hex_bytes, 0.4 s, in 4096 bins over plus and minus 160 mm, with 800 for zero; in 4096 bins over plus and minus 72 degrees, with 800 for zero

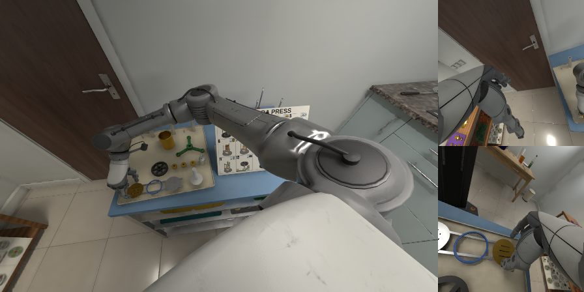R -364 593 258, 0 100 0, -14 0 -99, 36, tips 13 15 134, 16 87 135, 7 47 80, -11 44 71. L -558 178 175, 0 100 0, 57 0 -82, 104, tips 9 10 133, 25 -112 135, 7 -113 135, -11 -113 131. Base. Head -35 50. Camera 642, 0 77 64, 100 0 0

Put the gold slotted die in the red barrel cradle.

8177E6804800800800A56800800800800800800800800800800800800800800800800800800000800800800800800800800800800800800800800800800800800
